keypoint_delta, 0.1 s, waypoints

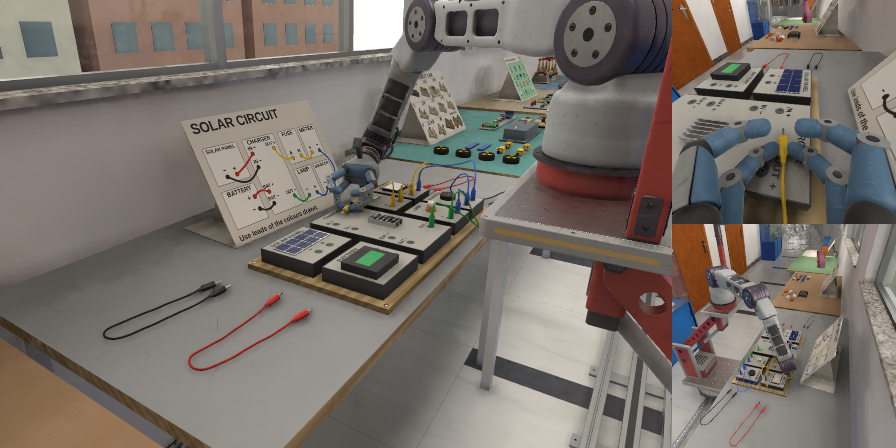R 20 379 1089, -35 40 -84, -92 0 39, 22, tips 18 -20 130, 18 18 128, -18 10 144, -18 -13 145. Base. Camera 451, 0 37 93, 100 1 0

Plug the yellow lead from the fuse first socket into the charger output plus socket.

R506475493482510511492508512t500499500i500499500m500493497r499508497 B500499500
